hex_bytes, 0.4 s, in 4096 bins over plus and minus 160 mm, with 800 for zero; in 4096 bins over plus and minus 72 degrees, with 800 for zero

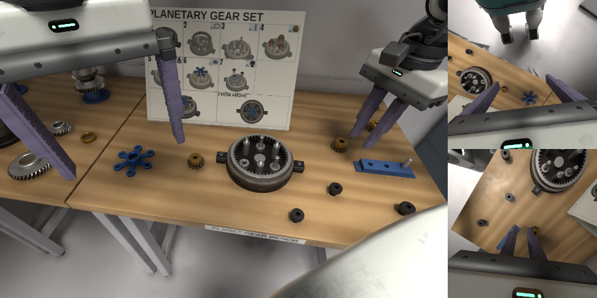R 303 319 342, -2 100 1, -36 -1 93, 27. L -127 202 195, 0 100 0, -89 0 -45, 128. Base. Head -27 46. Camera 1264, 0 72 69, 100 0 0

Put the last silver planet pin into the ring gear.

591687845800800800CAA800800800800800800000800800800800800
